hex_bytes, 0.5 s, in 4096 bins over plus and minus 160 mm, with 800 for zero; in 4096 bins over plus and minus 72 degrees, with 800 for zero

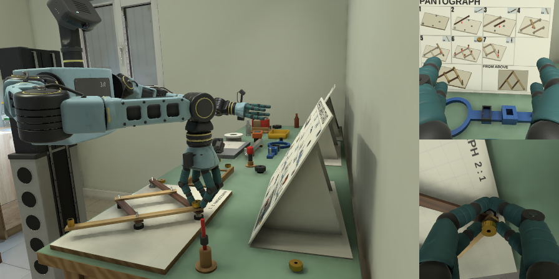R -32 282 683, -1 100 0, 80 1 -60, 0, tips 19 -4 130, 19 6 131, -19 16 130, -19 -16 131. L 238 161 1337, 93 12 -35, -35 0 -94, 112, tips 19 66 131, 19 -66 131, -19 -66 131, -19 66 131. Base. Camera 326, -1 20 98, 100 5 0

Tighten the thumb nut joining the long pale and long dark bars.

7E18857F67FE802BBFFFD800800800800800800800800800800800800800800800800800800000800800800800800800800800800800800800800800800
